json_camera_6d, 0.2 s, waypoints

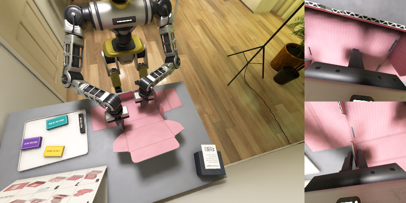R -180 120 772, -3 56 83, 94 -25 21, 17. L -64 23 881, -15 55 82, 94 -19 30, 0. Base. Camera 801, 6 -48 -87
{"right": {"position": [-0.180, 0.120, 0.772], "rotation": [-0.326, -0.787, 0.524, 0.945, -0.254, 0.206], "gripper": 0.017}, "left": {"position": [-0.064, 0.023, 0.881], "rotation": [-0.318, -0.815, 0.485, 0.937, -0.189, 0.295], "gripper": 0.000}, "base": [0.000, 0.000, 0.000]}

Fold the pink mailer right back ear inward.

{"right": {"position": [-0.180, 0.122, 0.773], "rotation": [-0.326, -0.787, 0.523, 0.945, -0.254, 0.207], "gripper": 0.014}, "left": {"position": [-0.063, 0.027, 0.887], "rotation": [-0.319, -0.813, 0.488, 0.936, -0.190, 0.295], "gripper": 0.000}, "base": [0.000, 0.000, 0.001]}
